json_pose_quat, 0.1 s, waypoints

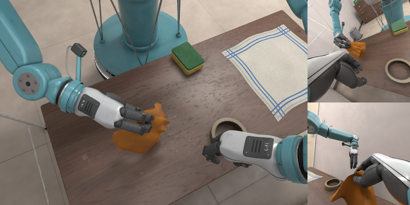R 530 225 656, -33 70 -63, 53 69 49, 1, tips 15 40 123, 21 56 124, 4 57 124. L 554 408 638, 0 0 -100, 3 100 0, 24, tips 15 -27 124, 21 -67 125, 4 -67 125. Camera 711 302 1099, -44 -15 -89, -32 95 0
{"right": {"position": [0.530, 0.225, 0.656], "rotation": [0.264, -0.202, -0.880, -0.338], "gripper": 0.001, "thumb": [0.015, 0.040, 0.123], "index": [0.021, 0.056, 0.124], "middle": [0.004, 0.057, 0.124]}, "left": {"position": [0.554, 0.408, 0.638], "rotation": [0.000, -0.015, -1.000, 0.000], "gripper": 0.024, "thumb": [0.015, -0.027, 0.124], "index": [0.021, -0.067, 0.125], "middle": [0.004, -0.067, 0.125]}}

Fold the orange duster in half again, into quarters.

{"right": {"position": [0.529, 0.225, 0.656], "rotation": [0.261, -0.200, -0.883, -0.336], "thumb": [0.017, 0.046, 0.120], "index": [0.021, 0.051, 0.123], "middle": [0.004, 0.056, 0.124]}, "left": {"position": [0.554, 0.406, 0.638], "rotation": [-0.002, -0.014, -1.000, -0.001]}}
